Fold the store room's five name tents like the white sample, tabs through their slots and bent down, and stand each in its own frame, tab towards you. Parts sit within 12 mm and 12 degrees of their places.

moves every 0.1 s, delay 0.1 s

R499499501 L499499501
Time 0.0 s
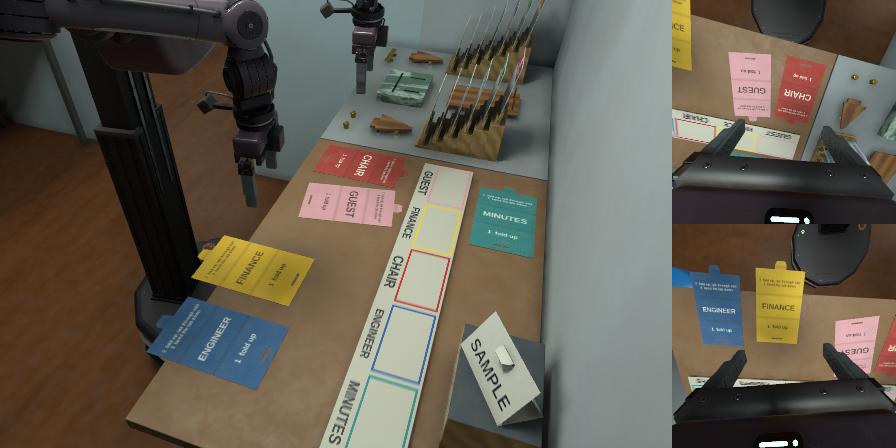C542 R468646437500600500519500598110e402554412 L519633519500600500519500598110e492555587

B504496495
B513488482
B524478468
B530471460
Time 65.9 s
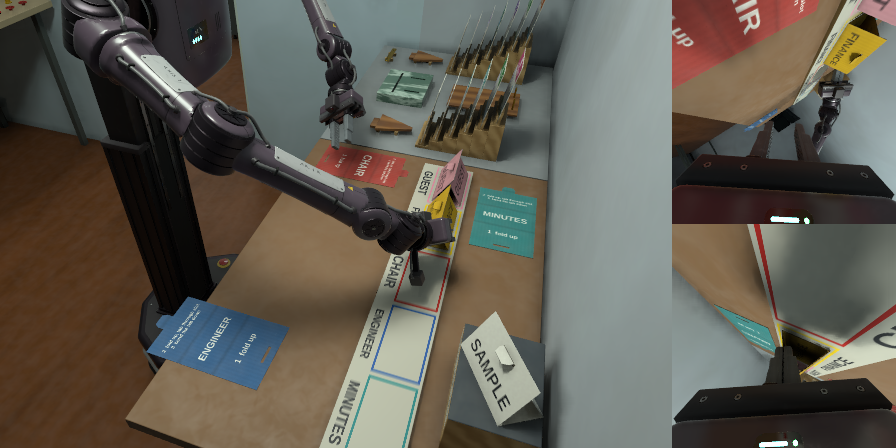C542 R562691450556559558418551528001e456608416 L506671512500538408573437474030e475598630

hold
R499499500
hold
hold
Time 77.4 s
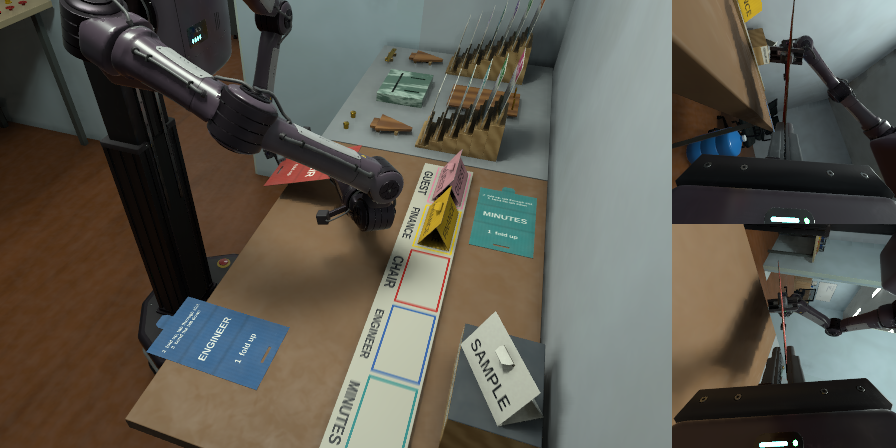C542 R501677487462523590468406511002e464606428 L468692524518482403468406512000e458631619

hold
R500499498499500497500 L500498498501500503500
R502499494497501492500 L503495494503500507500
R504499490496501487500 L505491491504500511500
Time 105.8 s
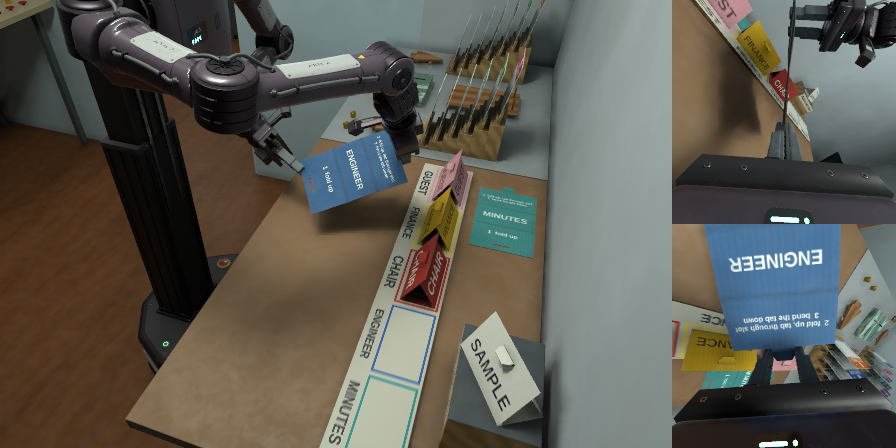C542 R541660484519586547475458587031e462589417 L484673487568520429475416452000e459643604

hold
R499499500500500500514
R499499500500500500511
hold
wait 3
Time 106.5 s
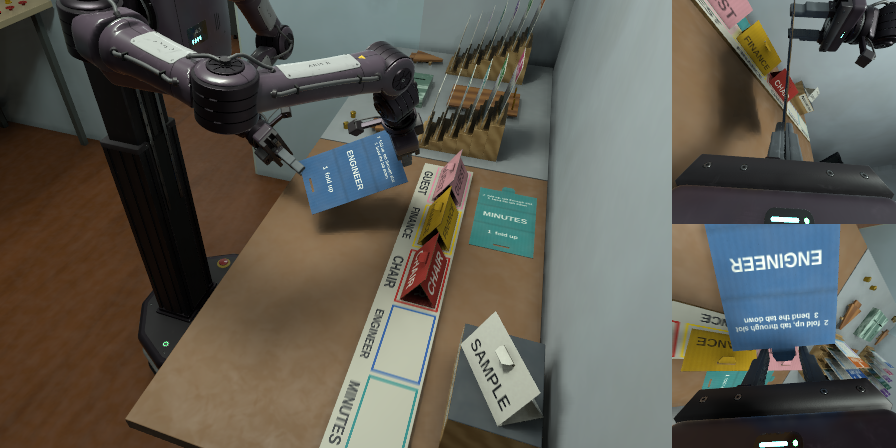C542 R541660484519586547475458587042e462589417 L484674487568520429475416452000e459643604

R498497498501499501500 L498499501499501500500
R498494495504497502500 L495499504498503500500
R496491490508495503500 L492499507496505501500
R493491485512493505500 L488498510493508502500
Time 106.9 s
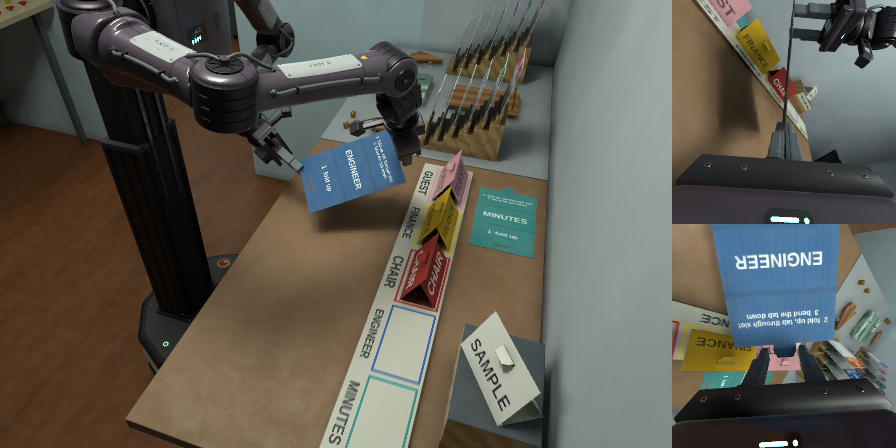C542 R540658482515583553473452583042e461589416 L482673489565518426474414456000e460641607

R490494481515492506500 L485497511492510502500
R488499477515491506500 L485497512492510502500
R486502474515491506500 L486498513492510502500
R482502473516491507500 L486499512492511502500
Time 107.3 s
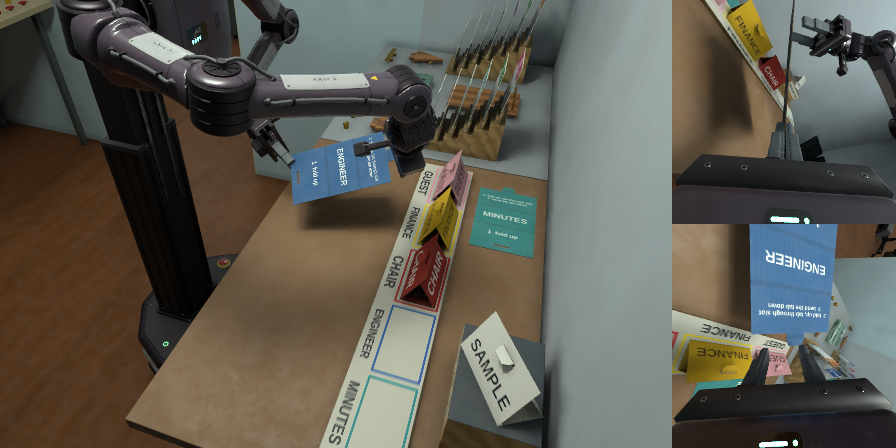C542 R536657473501572569469434569042e461589415 L477673493554512417472409469000e462635613

R477503473516491507500e511494515 L486499512492511502500e510484511
R472503473515492506500e509495513 L486499512492511502500
R465502475515491506500e505497507 L486499511492510502500
R461502481516491506500 L486499511492510502500
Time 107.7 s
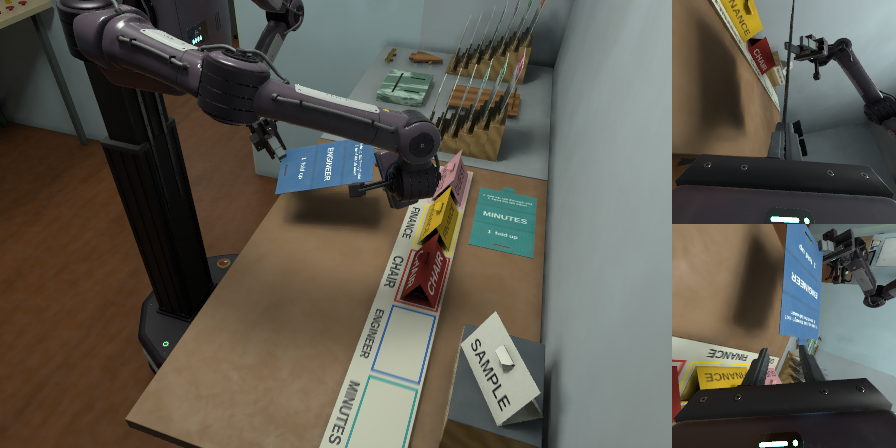C542 R526659461485553584469417547042e464588420 L471672499539502408471405485000e466628619

R457501487516491506500 L487499511492510502500
R457500495515491507500 L488499510492511502500
R460499504514491507500e496503493 L489500509493510501500
R465498512514492506500e494505490 L489500509493509501500
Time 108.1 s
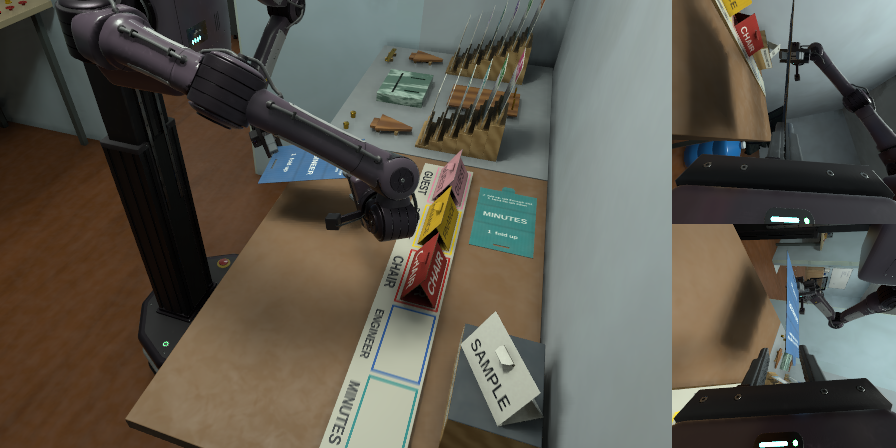C542 R508659457469530590472406522042e462588417 L466672503524492403473404501000e467624622

R472499519510494504500e493506492 L491500507495507501500
R481502523 L496500503498503501500
R488503522
R492502516500500500500 L499499500
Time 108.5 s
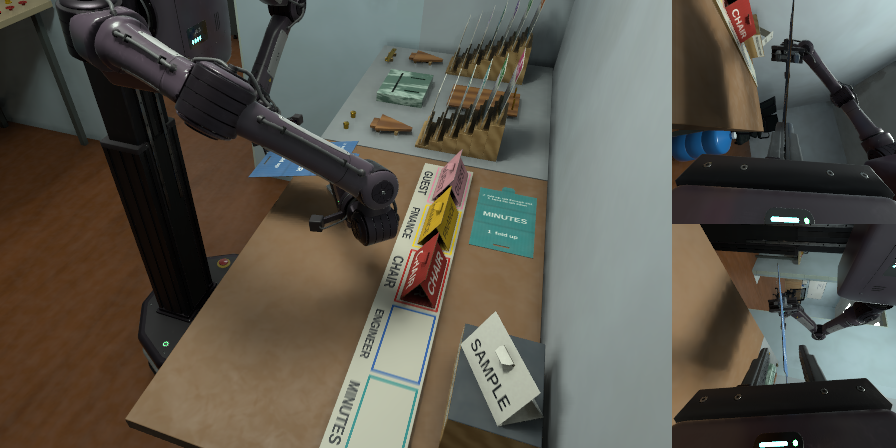C542 R498660465462518591476403509042e459590413 L463672506517487402475403509000e468623622

R495501509
R498500504
hold
hold
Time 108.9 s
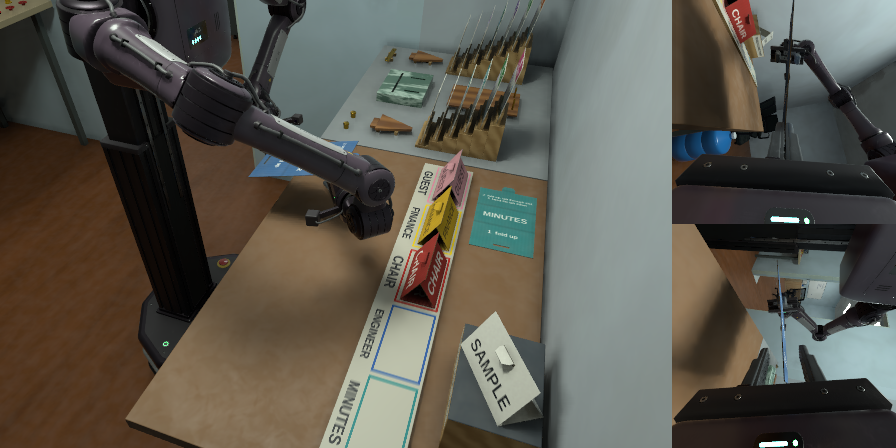C542 R497660469462518591476403509042e457592412 L463672506517487402475403509000e468623622

R499500500500500500460
R499499500500500500460
R498499500500500500460
R498499500500500500465
hold
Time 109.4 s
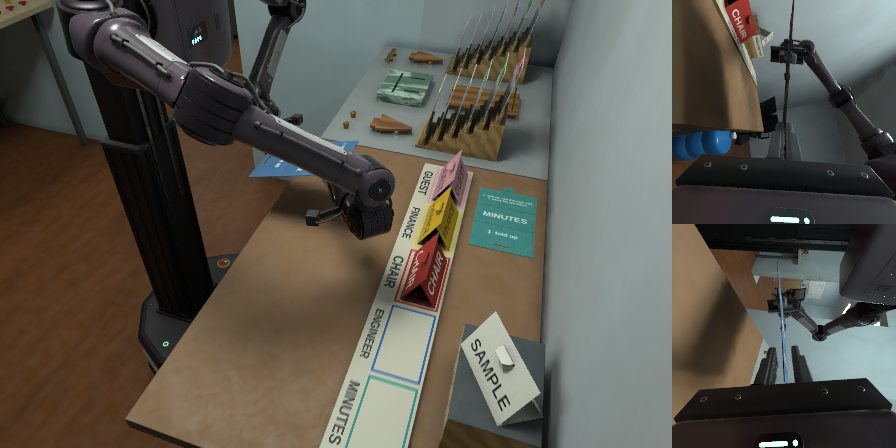C542 R496660469462518591476403509007e457592412 L463672506517487402475403509000e468623622

hold
R499500500500500499500
R502501499498500494500 L501498498501500504500
R505501497497501489500 L504497496503500509500
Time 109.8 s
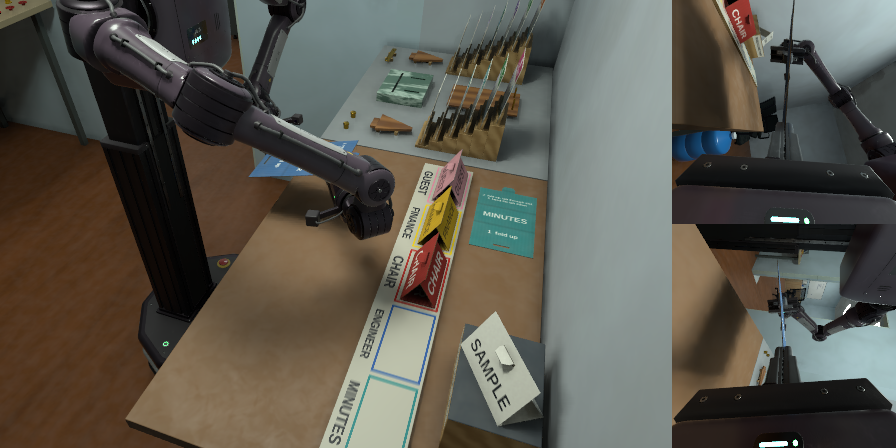C542 R497661468462519590474404509001e457592412 L463672506517487402476403508000e468623622

R507501496496501486500 L507495495504500512500
R508503495494501484500 L508494494504500514500
R508504495494501482500 L509495494505500514500
R507504495494500482500 L509495494505500514500
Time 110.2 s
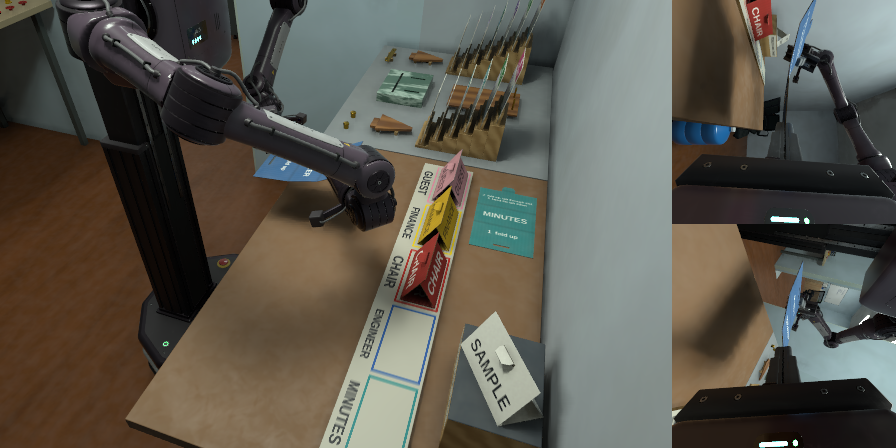C542 R500662466468534588454413516001e455589408 L467670503519497402495400502000e469619624

R507504495494500483500 L510494494505500515500
R507504496494501483500 L511495494505500515500
R507504496494501482500 L512495493505500514500
R506505495494500482500 L512496493505500514500
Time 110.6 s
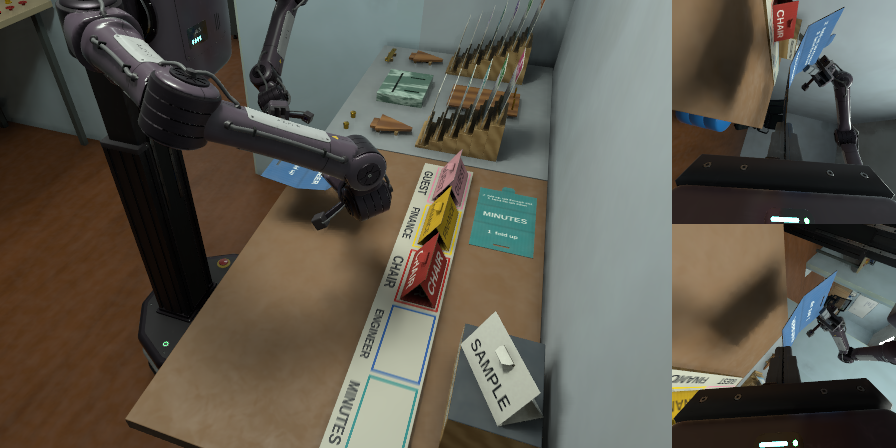C542 R504664464479549585433430524001e449587403 L472668501518510402518402494000e471614626

R506505496494500483500 L512496492505500514500
R506506496494500483500 L513497493505500515500
R506506496494500483500 L514497492505500515500
R506507496495500483500 L515498492505500514500
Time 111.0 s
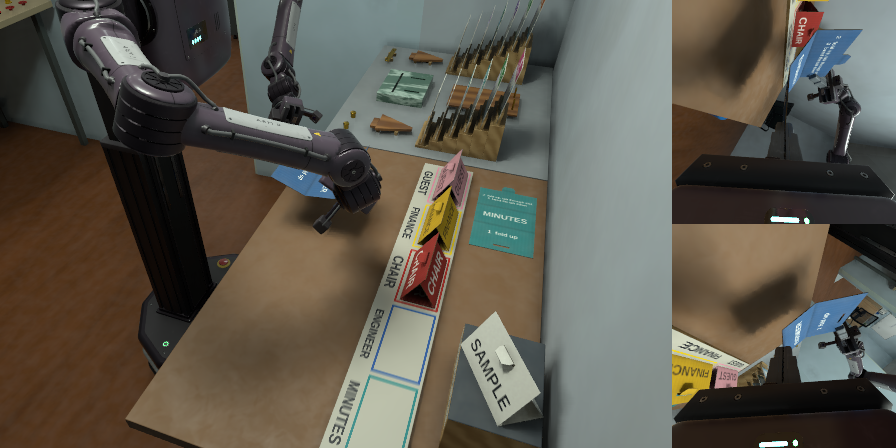C542 R507667462494560579417453529001e442586398 L478667498514521403540409486000e473609627

R505508496495500483500 L515498492505500514500
R505508496494500482500e489499492 L515498492505500514500
R505508496494500482500 L516499492504499514500
R505509496494500483500 L516500491504499514500
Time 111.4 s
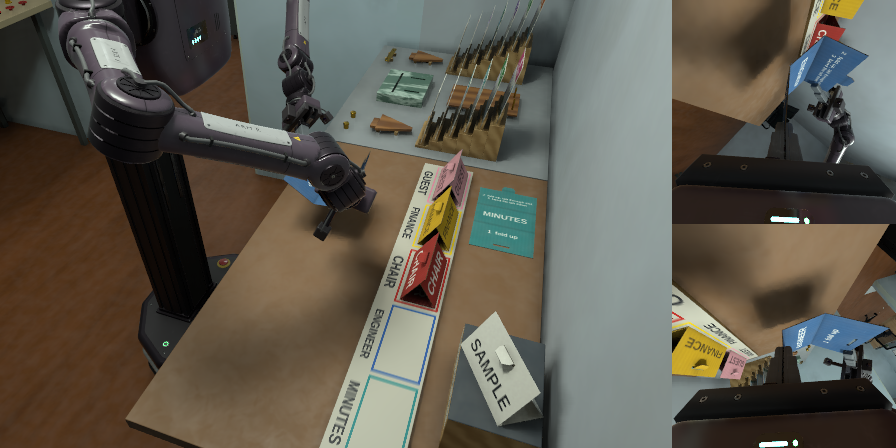C542 R510670460511567574408480532001e435586394 L485666494508531405558421479000e476607626

R505510496494500483500 L517500491505500515500
R505510496495500483500 L518501491505500515500e516500488
R505511496495500483500 L518502491504500514500
R506511497494500483500 L518503491504500514500
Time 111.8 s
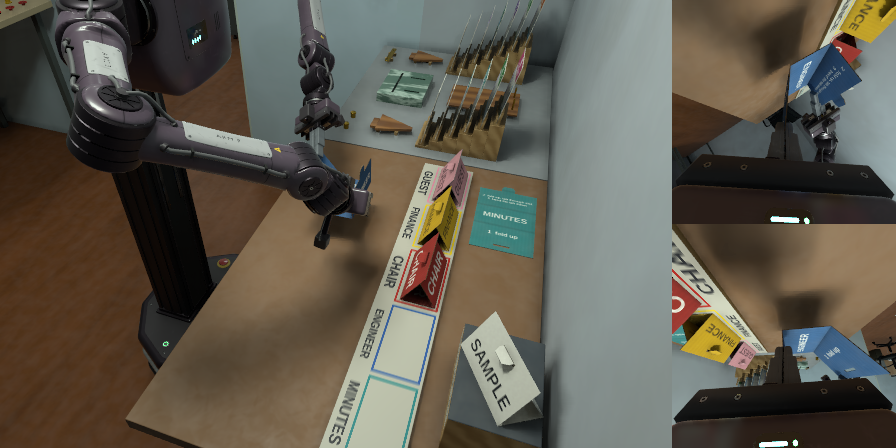C542 R513676457532568566406511533001e428589391 L494667490499541409576441473000e483607622

R505511497494500483500 L518503491505499514500
R505512497495499483500 L518504490505499514500
R505513496495500483500 L519505490505500514500
R505514496494500483500e498510501 L520505490504500515500
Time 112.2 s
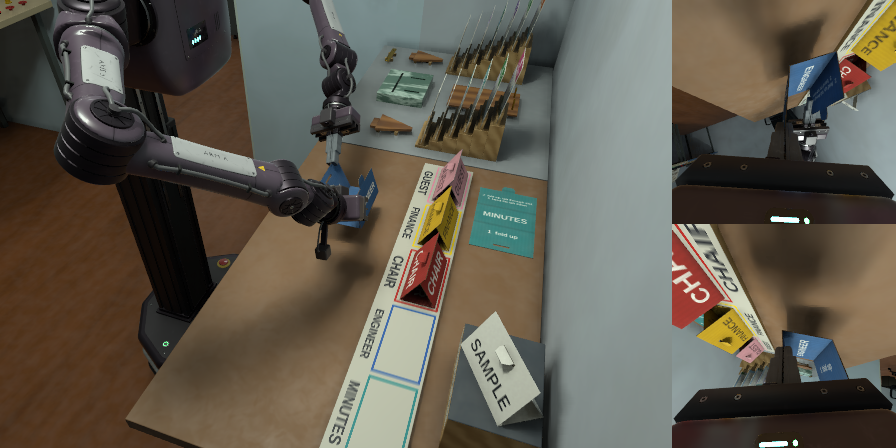C542 R516681456546564561411535531001e425592390 L502669486491546412586459470000e488608617

R505514496494500483500 L520506490504500514500
R506514497494500482500 L520508491505500514500
R506514497494500482500 L520508491505499514500
R505514497495499483500 L519508491504499514500
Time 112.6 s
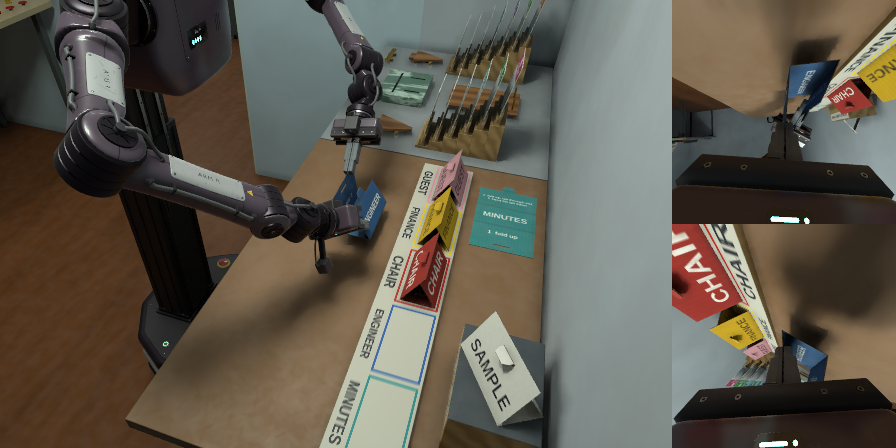C542 R519687454563555555425560527001e423597391 L511672482479550416593483467000e494611608

R502510499496499487500 L515505493504499513500
R499505501497500491500 L510502496504500512500
R498502502499500496500 L507502497504500511500
R499502501501500501500 L506503497503499509500
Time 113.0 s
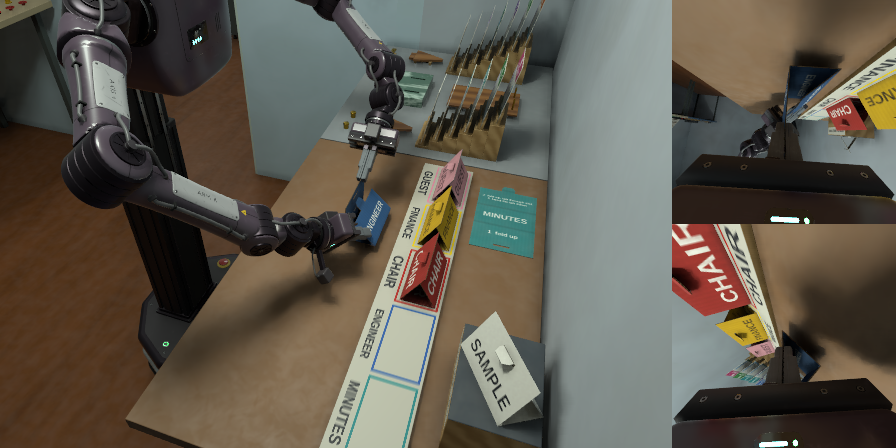C542 R520691453572546552436574523001e423604392 L517675479469550419594504466000e500612598

R500502501502499505500 L506504498502499508500
R501503501502499507500 L506506499502500507500
R501504501503500507500 L505508499503500507500
R500504501503500507500 L504509499503499507500
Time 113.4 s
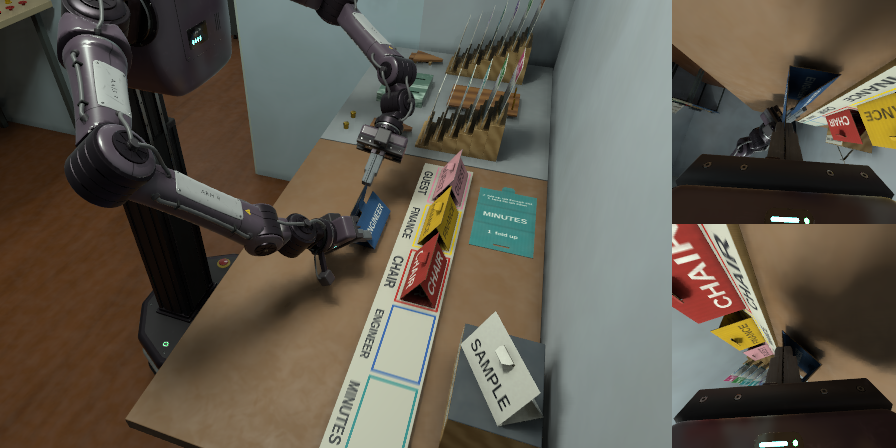C542 R521693453567551554430567525001e425604393 L520677478462549422592520467000e503613590

R500503501503499507500 L505508498503499508500
R501503501503499507500 L506508498503500509500
R501503501503500509500e511496503 L508508497504500512500
R500502500503500510500 L509508496505500515500
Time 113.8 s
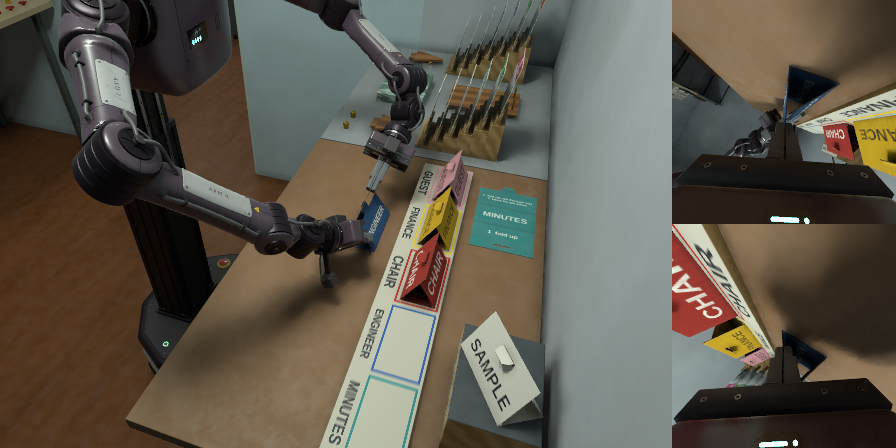C542 R522694453561556556423557528001e427602393 L524681477454547424588535469000e505613580

R500503500503500509500 L510508495506500517500
R500503500502500508500 L509507496506500516500
R500502500501500506500 L504504498
R499502501501500504500 L500503499
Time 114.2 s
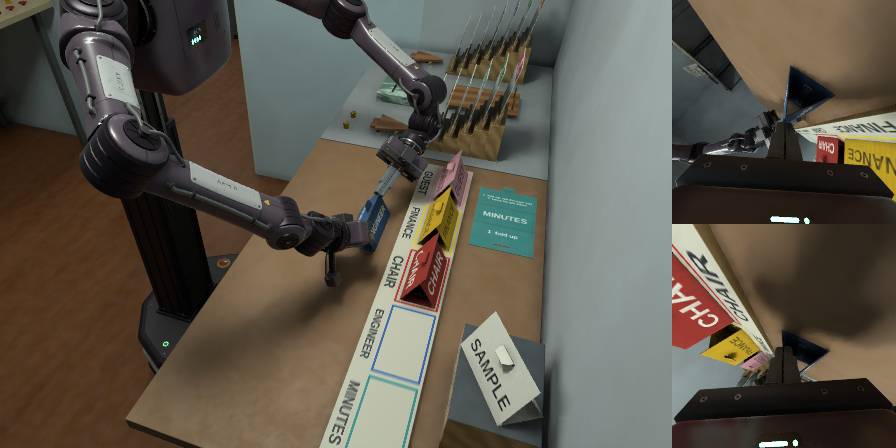C542 R522694452555560558417548529001e429601394 L527682476445542428579555472000e508611564

L499503500500499498500
hold
L498503500
hold
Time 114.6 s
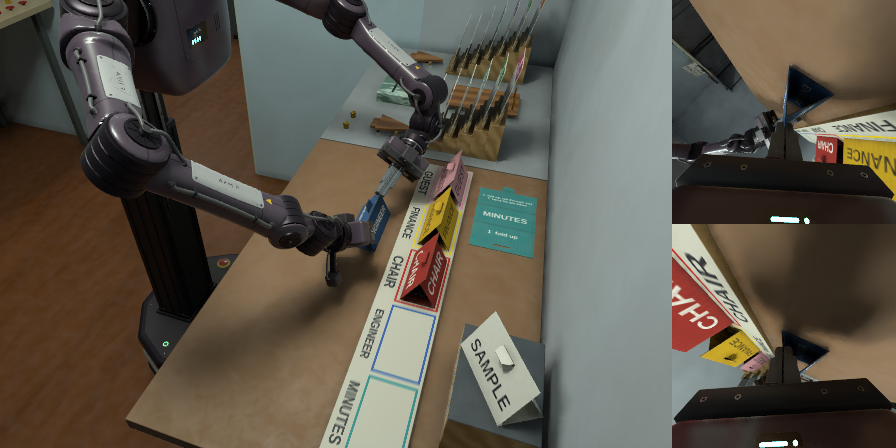C542 R522694452554560559417546530001e430601394 L528682476445542428579554472000e508611563

L498503500500500499530
hold
hold
hold
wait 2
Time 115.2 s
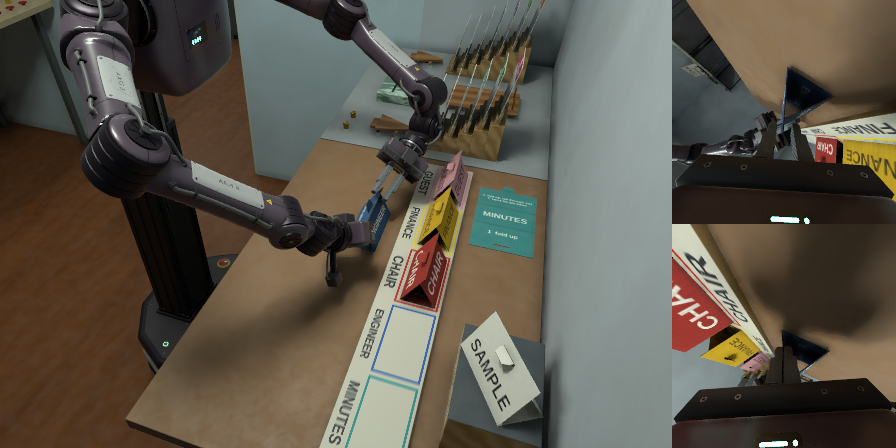C542 R522694452554560559416546530001e430601394 L527683475445542428579554472031e508611563

hold
hold
hold
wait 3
L498499502
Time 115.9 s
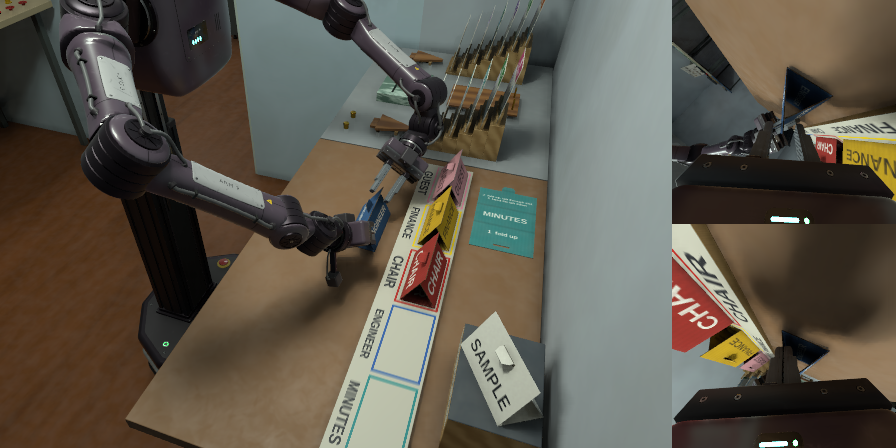C542 R522694452554560559416546530001e430600394 L527683476446543428579554472031e508611564

hold
hold
hold
R497502501499500498500 L500493493497500495500
R497501501498500495500 L501488484495500488500
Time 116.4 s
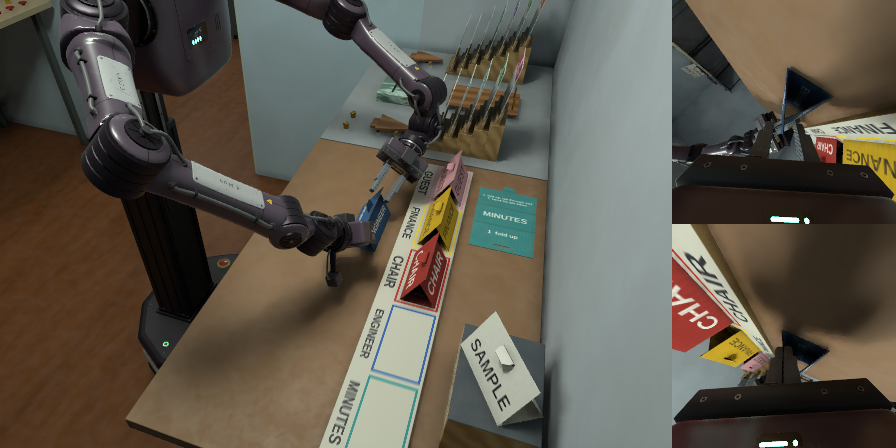C542 R522694452554560559416546530001e430600394 L527683476446543428579554472031e508611564

L496491479495499485500
R498501500499500499500 L492495478495499485500
L490500485495500486500
L491505494495500488500e496505512
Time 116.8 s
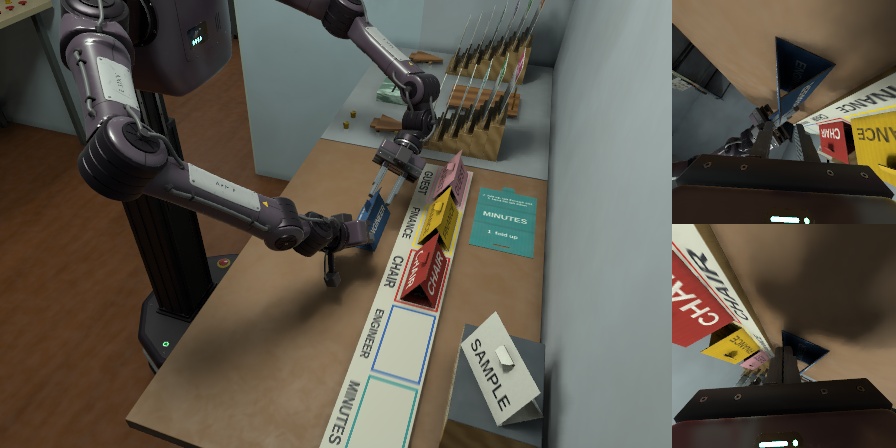C542 R522694453557558558419551529001e429601394 L526680467455547424589535469031e506613570

L492509501497499493500
L494509503
L497510502
L499509500
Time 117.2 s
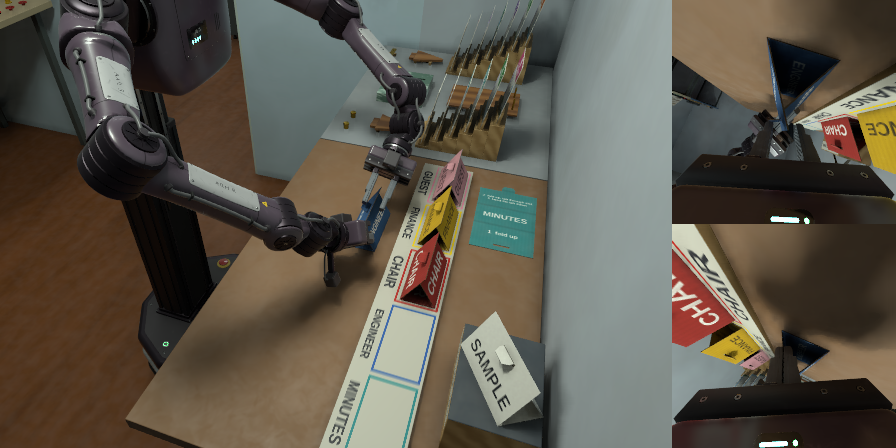C542 R522694452557558558419551529001e429601394 L523683466461548422592523468031e505616575

L502507500
L503504500
L502502500
R499500501 L502501500
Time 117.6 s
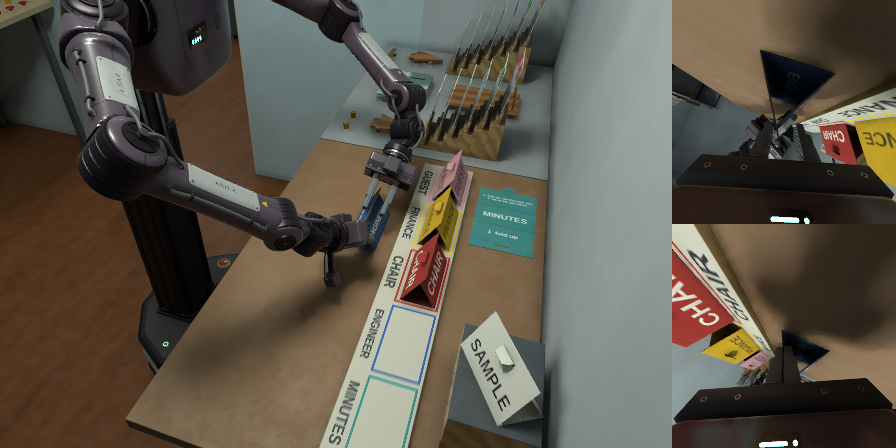C542 R522694452557558558419551529001e429601394 L524686465460548422592523468031e505616572

R499496500 L502497499500500499500
R500491499 L502492498
R502484496 L505485495
R504480494 L506481493
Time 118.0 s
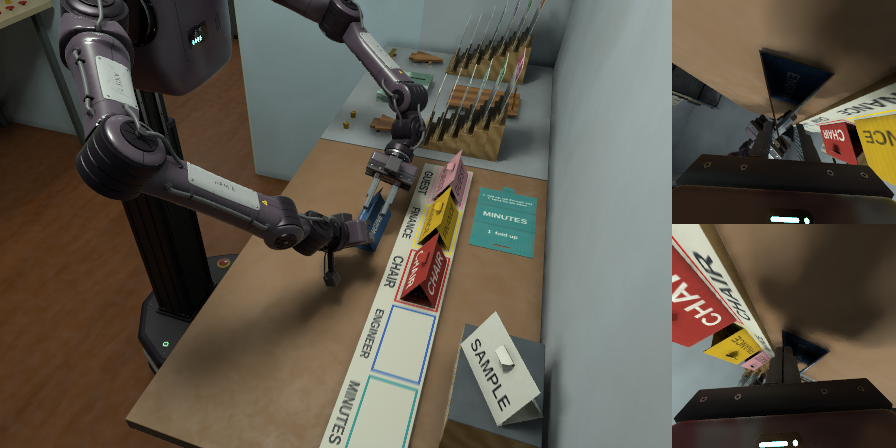C542 R522693452557559557419550529001e428600393 L524685465460548422592523467031e505616572

R505483493 L507483492
R505487493 L507487492
R503492497
R500496500 L502497499
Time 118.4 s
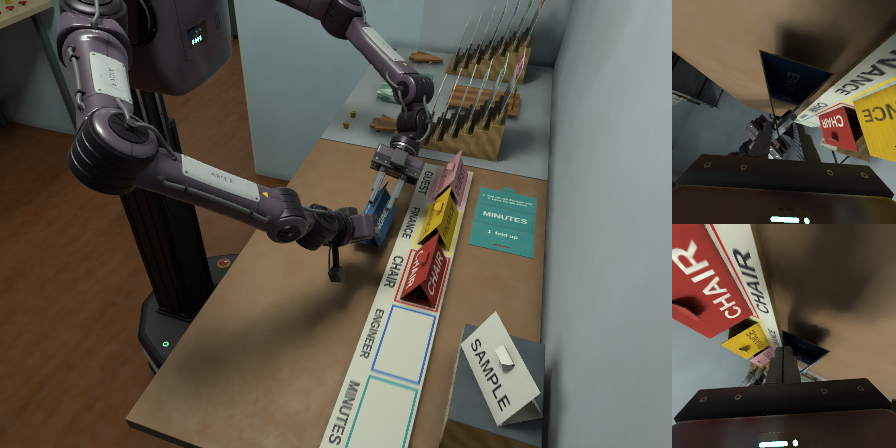C542 R525686448557559557419550529001e427597392 L527678461460548422592523467031e507613569

hold
hold
B500497500
B500490500
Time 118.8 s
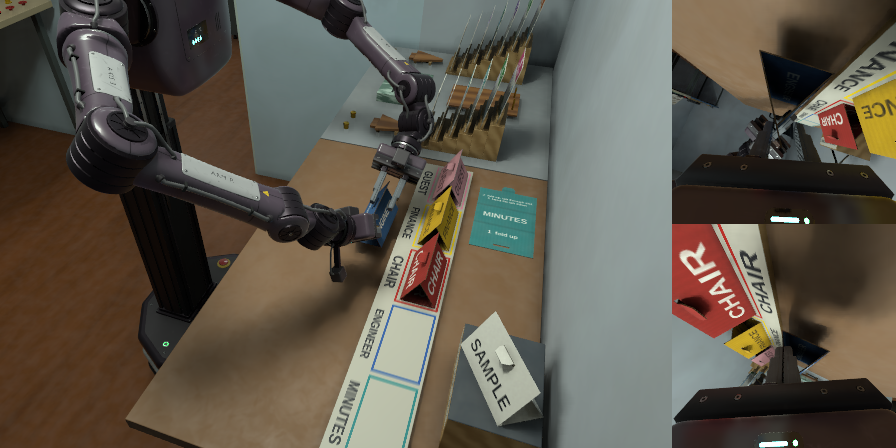C542 R525686448557559557419550529001e427597392 L527678461460548422592523467031e507613569

B500479500
B500468500
B500459500
B500451500
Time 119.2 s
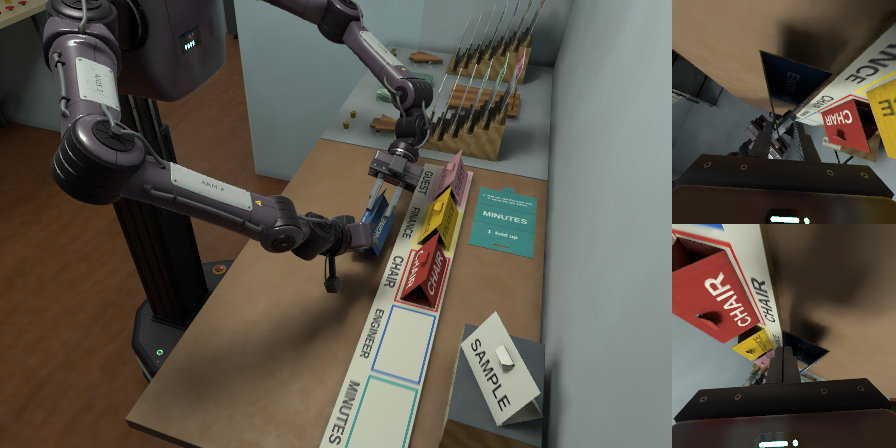C542 R522686438557559557419550529001e424597384 L524678451460548422592523467031e504613561

B499446500
B499444500
B500444500
B500445500
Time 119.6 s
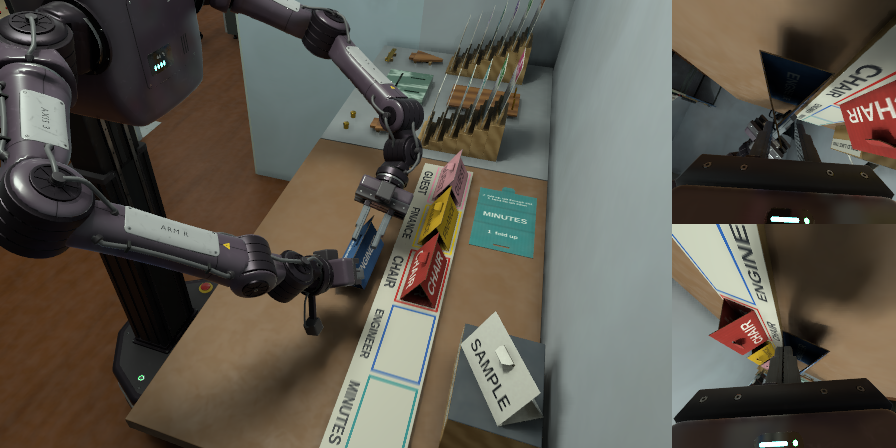C542 R513686415557559557419550529001e416597362 L515678428460548422592523467031e496613539

B500448500
B500454500
B500462500
B499472499
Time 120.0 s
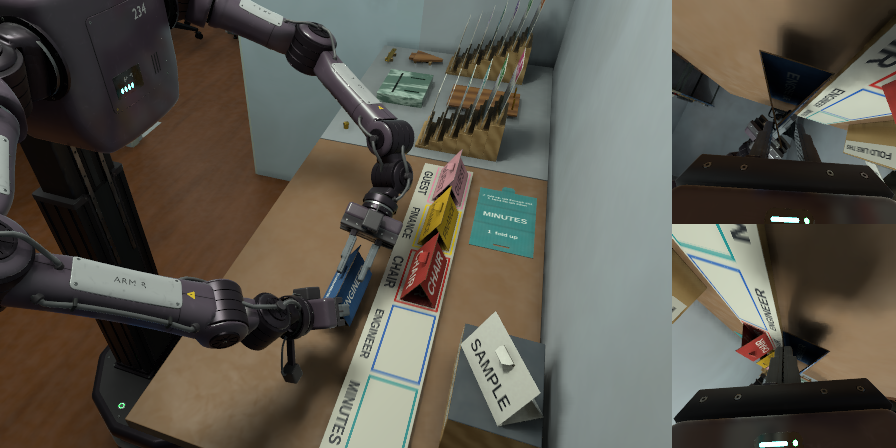C542 R505686392557559557419550530001e407597336 L507678405460548422592523467031e487613514

B500483500
B500493500
hold
hold
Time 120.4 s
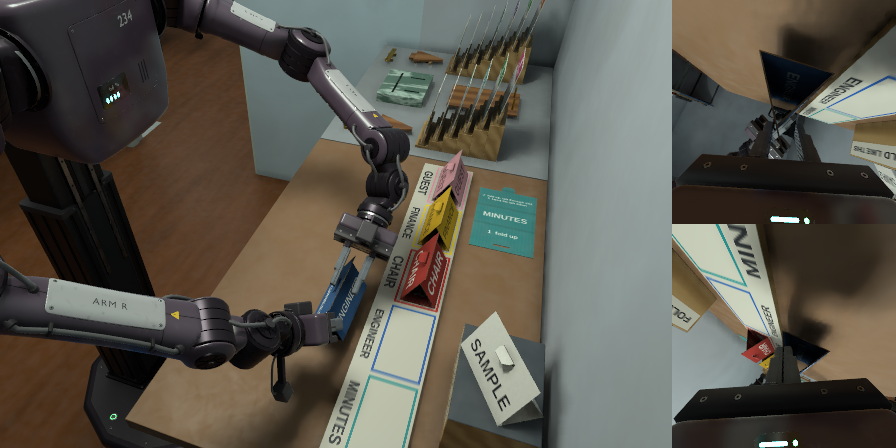C542 R504686388557559557419550529001e406597332 L506678401460548422592523467031e485613510

hold
hold
hold
hold
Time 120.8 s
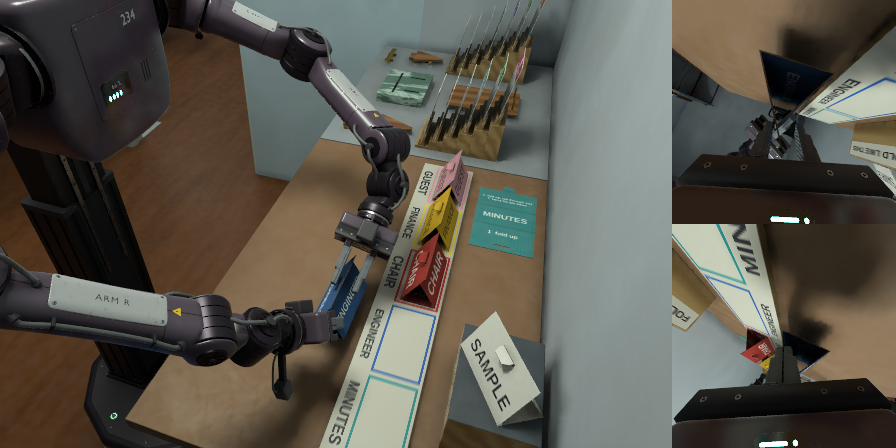C542 R504686388557559557419550529001e406597332 L506678401460548422592523467031e485613510

hold
hold
R499499501500500500500 L499499502500500500500
R499499501
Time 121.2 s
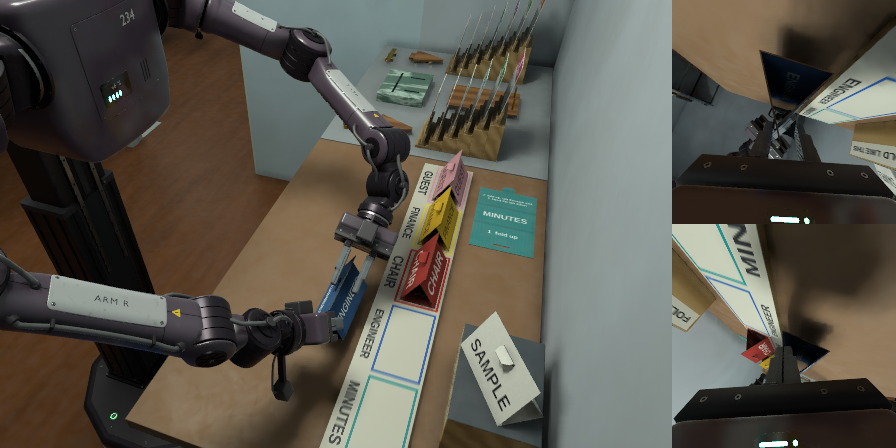C542 R504686388557559557419550530001e405597332 L506678401460548422592523467031e485613509

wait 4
L500498501
hold
hold
hold
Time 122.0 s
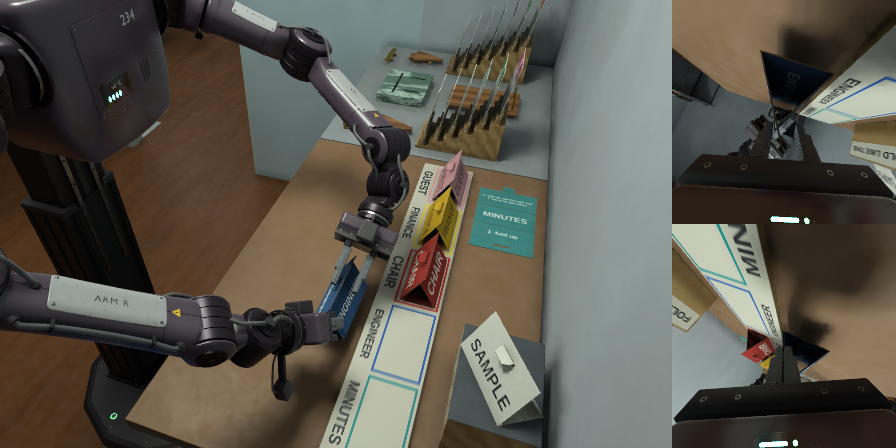C542 R504686388557559557419550530001e405597332 L506678401460548422592523467031e485613509

L500490502
L502479504499501498500
L509468513498501494500
R501498500 L512464522497501491500
